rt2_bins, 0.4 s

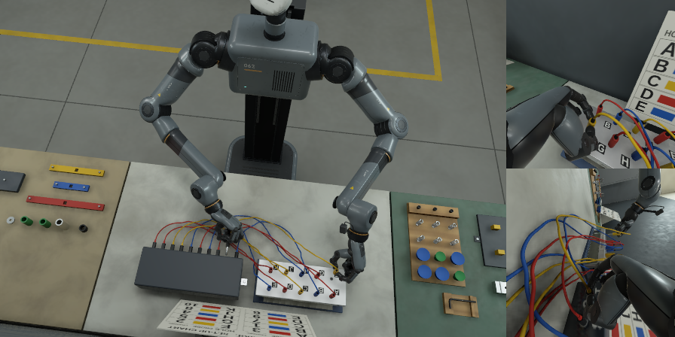R 623 -72 59, 71 0 -71, 14 98 14, 2, tips 16 33 107, 25 56 110, 6 45 63, -14 43 56. L 694 294 142, 37 -55 -75, -75 -65 11, 2, tips 17 -32 107, 25 -56 109, 6 -45 63, -14 -43 57. Base. Camera 965 22 1394, -44 -3 -90, -12 99 3

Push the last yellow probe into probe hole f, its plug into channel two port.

0 130 129 111 127 127 130 255 128 124 130 128 131 130 128 128 128 128 128 128 137 127 121 115 125 131 255 128 128 128 128 127 129 128 128 128 128 128 128 128 128 128
